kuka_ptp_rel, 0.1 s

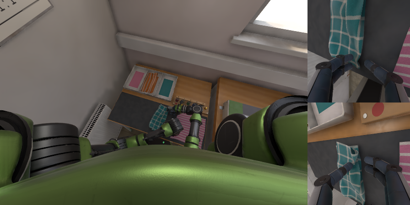R joints 23 -19 102 70 -88 85, 374 -158 35, 18 47 -87, -35 -79 -50, 26, tips 0 -22 145, 12 21 146, -12 21 146. L joints -71 0 97 8 -89 139, 218 -94 34, 18 46 -87, -34 -80 -49, 25, tips 0 22 146, 12 -21 146, -12 -21 147. Torso joints 698. Base. Head -3 66. Camera 91 -5 877, 41 -2 -91, -5 -100 0

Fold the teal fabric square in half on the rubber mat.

R: PTP_REL {A1 -0.67, A2 -0.34, A3 2.17, A4 -2.29, A5 -0.08, A6 1.99}
R: GRIP(33.2)
L: PTP_REL {A1 0.58, A2 -0.32, A3 1.41, A4 1.56, A5 0.12, A6 -0.39}
L: GRIP(33.1)
